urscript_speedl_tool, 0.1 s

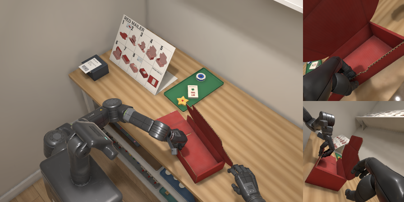R 320 1095 474, -14 81 57, -17 -58 79, 44, tips 15 18 124, 21 76 125, 4 76 125, -13 77 121, -28 79 109. L 112 1190 662, -6 100 -4, -89 -7 -45, 0, tips 14 -38 124, 20 -51 126, 3 -51 125, -13 -50 122, -29 -49 109. Base. Camera 2045, -1 78 63, 100 1 0

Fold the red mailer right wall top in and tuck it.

speedl(in_tool([0.136, 0.004, 0.056, 0.38, 0.21, -0.12]), a=5) # right
rq_move(139) # right
set_thumb([0.000, 0.000, 0.000]) # right
set_index([0.000, 0.000, 0.000]) # right
set_middle([0.000, 0.000, 0.000]) # right
set_ring([0.000, 0.000, 0.000]) # right
set_little([0.000, 0.000, 0.000]) # right
speedl(in_tool([0.000, 0.000, 0.000, 0.00, 0.00, 0.00]), a=5) # left
rq_move(253) # left
set_thumb([0.000, 0.000, 0.000]) # left
set_index([0.000, 0.000, 0.000]) # left
set_middle([0.000, 0.000, 0.000]) # left
set_ring([0.000, 0.000, 0.000]) # left
set_little([0.000, 0.000, 0.000]) # left
set_base([0.000, 0.000, 0.00])
